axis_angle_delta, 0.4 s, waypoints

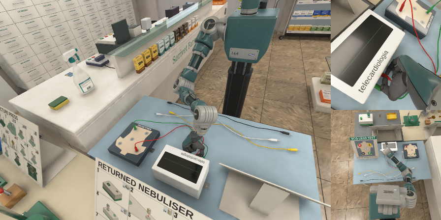R 598 -28 32, 18 44 -88, 12 -90 -42, 1, tips 19 35 106, 18 59 108, 7 45 63, -10 43 56, -22 42 51. Base. Camera 965 116 669, -61 -45 -66, -51 85 -12

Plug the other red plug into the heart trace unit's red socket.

position: -0.1 0.0 -0.1; gripper: 1.2; thumb: -0.1 -0.8 0.0; index: -0.1 0.7 0.0; middle: 0.0 -0.1 0.6; ring: 0.0 -0.2 0.4; little: 0.0 -0.1 0.3
